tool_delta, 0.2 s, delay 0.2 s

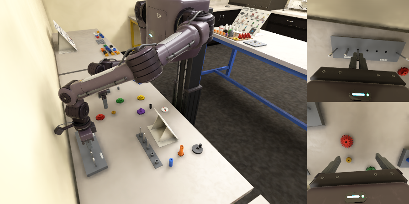R -301 617 828, 0 100 0, -50 0 87, 110. L -287 623 504, -1 100 0, -49 0 87, 7. Base. Camera 699, 0 60 80, 100 0 0

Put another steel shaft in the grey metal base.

R500500500500500500500 L499500505500500500493 B500500500
